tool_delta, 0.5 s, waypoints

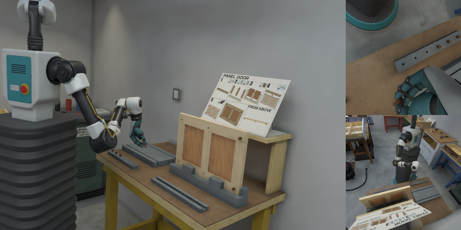R -124 455 1510, 68 72 -15, -62 67 40, 0, tips 15 40 124, 25 59 126, 6 51 124, -10 42 56, -22 42 51. Base. Camera 607, 1 19 98, 100 -8 0

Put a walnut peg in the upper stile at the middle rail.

R538398544554486452499t502512495i496490497m500498499r499501499l500501499 B500500500
